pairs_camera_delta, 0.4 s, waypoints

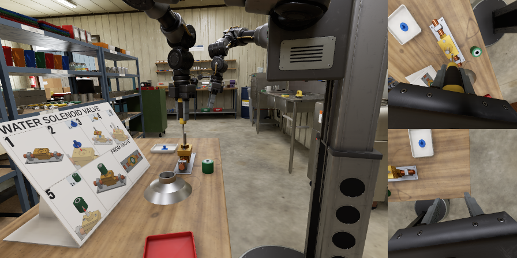R 86 -126 1088, -21 95 22, -6 -23 97, 55. L -43 -46 784, 2 98 22, 67 15 -73, 29. Camera 336, -3 -97 -23

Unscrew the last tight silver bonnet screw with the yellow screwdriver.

R: position x=-1 y=+0 z=+0 | L: position x=+0 y=+3 z=+0 rotation rx=-1.4 ry=-54.4 rz=-13.8 grip=-29
